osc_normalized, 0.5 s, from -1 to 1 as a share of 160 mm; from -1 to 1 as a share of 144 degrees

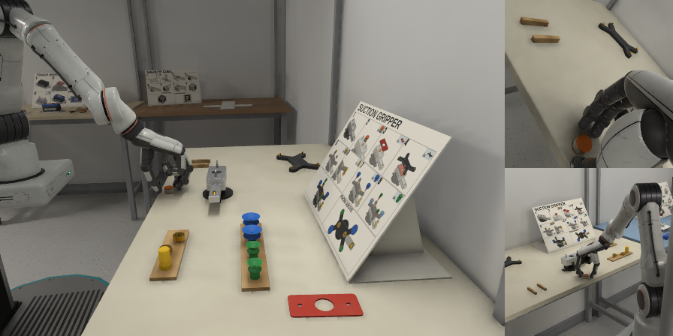R 586 -237 875, 3 1 -100, 91 40 3, 37, tips 21 38 176, 34 96 178, 9 96 178, -14 57 93, -30 55 84. Base. Camera 696 -1262 1253, 13 94 -31, 99 -15 -2

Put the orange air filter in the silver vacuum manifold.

[-0.001, 0.002, 0.000, 0.000, 0.000, 0.000, 0.68, 0.002, 0.047, -0.001, 0.000, -0.068, -0.001, 0.000, -0.057, 0.004, 0.000, 0.000, 0.000, 0.000, 0.000, 0.000, 0.000, 0.000, 0.000]
